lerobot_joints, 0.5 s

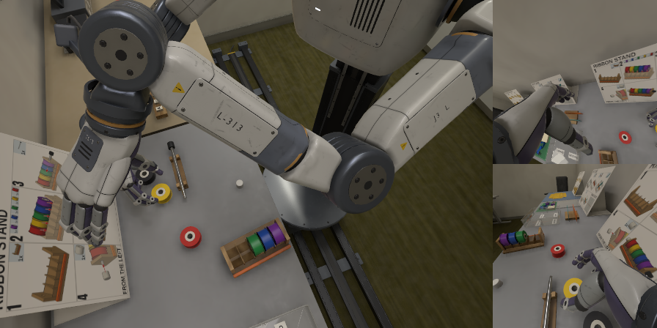R joints 36 38 -46 52 112 -63 -43, 545 -247 72, -37 51 -77, 81 59 1, 72, tips 14 3 124, 24 90 126, 6 91 126, -10 41 66, -21 39 59. L joints 67 -8 -42 80 15 -108 45, 622 -65 437, 0 0 -100, -100 0 0, 96, tips 15 12 123, 21 -106 124, 4 -106 125, -13 -107 122, -28 -104 102. Torso joints 800. Base. Camera 615 187 814, -34 -33 -88, -65 76 -4
{"right_j1.pos": 36.1, "right_j2.pos": 38.2, "right_j3.pos": -46.1, "right_j4.pos": 52.4, "right_j5.pos": 112.2, "right_j6.pos": -63.4, "right_j7.pos": -42.8, "right_grip.pos": 75, "right_thumb_x.pos": 14.4, "right_thumb_y.pos": 3.1, "right_thumb_z.pos": 124.4, "right_index_x.pos": 23.9, "right_index_y.pos": 90.2, "right_index_z.pos": 125.5, "right_middle_x.pos": 6.3, "right_middle_y.pos": 90.6, "right_middle_z.pos": 125.6, "right_ring_x.pos": -9.8, "right_ring_y.pos": 40.5, "right_ring_z.pos": 65.7, "right_little_x.pos": -21.3, "right_little_y.pos": 39.1, "right_little_z.pos": 59.5, "left_j1.pos": 67.4, "left_j2.pos": -7.9, "left_j3.pos": -41.6, "left_j4.pos": 80.0, "left_j5.pos": 15.0, "left_j6.pos": -107.6, "left_j7.pos": 44.8, "left_grip.pos": 100, "left_thumb_x.pos": 15.0, "left_thumb_y.pos": 12.0, "left_thumb_z.pos": 123.1, "left_index_x.pos": 21.1, "left_index_y.pos": -105.6, "left_index_z.pos": 124.2, "left_middle_x.pos": 4.0, "left_middle_y.pos": -106.2, "left_middle_z.pos": 125.3, "left_ring_x.pos": -12.6, "left_ring_y.pos": -106.9, "left_ring_z.pos": 121.5, "left_little_x.pos": -28.2, "left_little_y.pos": -104.4, "left_little_z.pos": 102.2, "t1.pos": 800.0, "forward.pos": 0.0, "left.pos": 0.0, "turn_left.pos": 0.0}

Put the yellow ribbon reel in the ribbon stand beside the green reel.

{"right_j1.pos": 36.6, "right_j2.pos": 36.3, "right_j3.pos": -45.8, "right_j4.pos": 47.9, "right_j5.pos": 112.5, "right_j6.pos": -64.7, "right_j7.pos": -45.2, "right_grip.pos": 75, "right_thumb_x.pos": 14.5, "right_thumb_y.pos": 2.7, "right_thumb_z.pos": 124.3, "right_index_x.pos": 23.9, "right_index_y.pos": 90.5, "right_index_z.pos": 125.4, "right_middle_x.pos": 6.2, "right_middle_y.pos": 91.1, "right_middle_z.pos": 125.5, "right_ring_x.pos": -9.8, "right_ring_y.pos": 40.4, "right_ring_z.pos": 65.7, "right_little_x.pos": -21.2, "right_little_y.pos": 39.1, "right_little_z.pos": 58.9, "left_j1.pos": 67.4, "left_j2.pos": -7.9, "left_j3.pos": -41.6, "left_j4.pos": 80.0, "left_j5.pos": 15.0, "left_j6.pos": -107.6, "left_j7.pos": 44.8, "left_grip.pos": 100, "left_thumb_x.pos": 15.0, "left_thumb_y.pos": 12.0, "left_thumb_z.pos": 123.1, "left_index_x.pos": 21.1, "left_index_y.pos": -105.6, "left_index_z.pos": 124.2, "left_middle_x.pos": 4.0, "left_middle_y.pos": -106.2, "left_middle_z.pos": 125.3, "left_ring_x.pos": -12.6, "left_ring_y.pos": -106.9, "left_ring_z.pos": 121.5, "left_little_x.pos": -28.2, "left_little_y.pos": -104.3, "left_little_z.pos": 102.2, "t1.pos": 799.9, "forward.pos": -0.1, "left.pos": -0.1, "turn_left.pos": 0.0}
